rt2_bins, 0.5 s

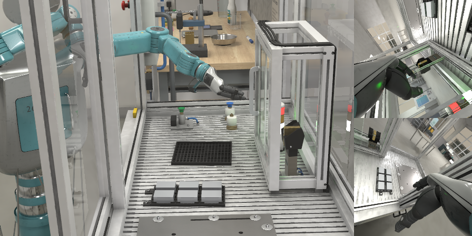R 408 34 343, 0 0 -100, 100 0 0, 96, tips 15 -12 123, 21 106 124, 4 106 125. L 572 503 233, 63 67 -39, -73 69 0, 17, tips 15 -25 124, 16 -70 126, 7 -44 70. Camera 1726 -880 818, -68 64 -35, 69 72 -4

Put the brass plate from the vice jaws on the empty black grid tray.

0 128 128 128 128 128 128 0 128 128 128 128 128 128 128 128 128 191 68 121 115 140 136 204 128 128 128 128 128 128 128 128 129
